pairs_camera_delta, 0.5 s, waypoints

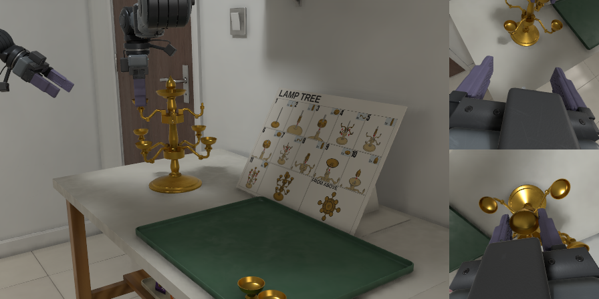R -226 -132 1369, 2 97 25, -16 -24 96, 44. L -450 -168 1406, 82 57 8, -7 25 -97, 94. Base. Camera 450, -2 -97 -25

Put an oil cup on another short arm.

R: position x=+0 y=+0 z=-1 grip=+12 | base forward=+0 left=+0 turn_left=+0.0
